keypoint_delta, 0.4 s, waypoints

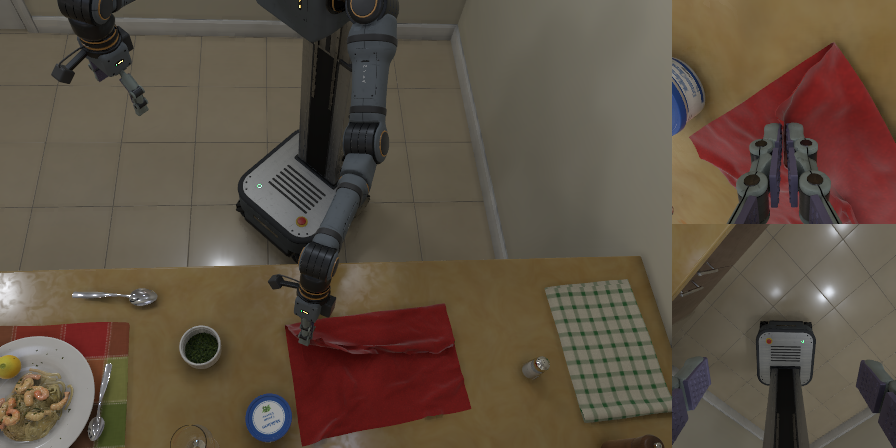R -342 889 718, 0 100 0, -75 0 66, 106. L 36 1221 343, -6 92 -39, 40 38 83, 3. Camera 1295, 7 89 45, 100 -8 0

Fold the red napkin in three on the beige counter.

R500500500504501497497500502 L492539487495486468494486479
